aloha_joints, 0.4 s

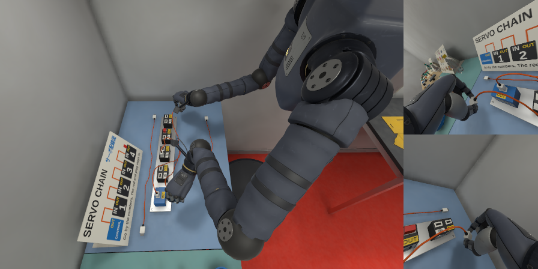R joints 12 2 -39 83 -40 -79 76, 523 -107 841, 16 -15 -98, 80 -56 22, 6, tips 15 32 124, 15 61 126, 6 45 64, -10 43 57, -22 41 52. L joints 28 48 -77 106 4 -103 130, 396 339 842, 6 21 -98, -40 -89 -21, 6, tips 15 -32 125, 15 -61 126, 7 -45 64, -10 -43 57, -22 -42 52. Torso joints 839. Base. Camera 256 541 1560, 13 -58 -81, -97 -24 2
[0.491, 0.835, -1.338, 1.842, 0.070, -1.803, 2.274, 0.06, 0.015, -0.032, 0.125, 0.015, -0.061, 0.126, 0.007, -0.045, 0.064, -0.010, -0.043, 0.057, -0.022, -0.042, 0.052, 0.206, 0.029, -0.673, 1.457, -0.690, -1.386, 1.335, 0.07, 0.015, 0.032, 0.124, 0.015, 0.061, 0.126, 0.006, 0.045, 0.064, -0.010, 0.043, 0.057, -0.022, 0.041, 0.052, 0.839, 0.000, 0.000, 0.000]

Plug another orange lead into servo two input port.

[0.477, 0.735, -1.227, 1.769, 0.091, -1.849, 2.482, 0.00, 0.016, -0.041, 0.122, 0.016, -0.052, 0.123, 0.007, -0.045, 0.064, -0.010, -0.043, 0.057, -0.021, -0.042, 0.052, 0.280, -0.027, -0.680, 1.359, -0.661, -1.448, 1.637, 0.00, 0.016, 0.040, 0.122, 0.016, 0.053, 0.124, 0.006, 0.045, 0.065, -0.010, 0.043, 0.056, -0.021, 0.041, 0.051, 0.839, 0.000, 0.000, 0.000]
